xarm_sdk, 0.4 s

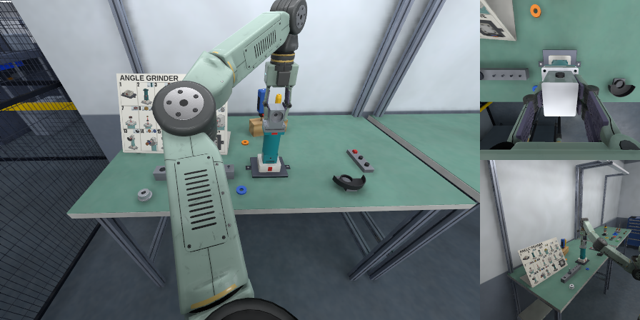R 795 -21 240, 0 0 -100, 18 -98 0, 46. Base. Head 9 39. Camera 240 13 482, 77 12 -63, 15 -99 0
arm.set_servo_cartesian([795.5, -21.2, 239.7, 179.7, -0.2, 10.2])
arm.set_gripper_position(322)
base.move(0.0, 0.0, 0.0)
head.move(8.5, 38.9)

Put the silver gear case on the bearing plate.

arm.set_servo_cartesian([795.4, -21.3, 232.7, 179.8, -0.2, 10.2])
arm.set_gripper_position(254)
base.move(0.2, -0.2, 0.0)
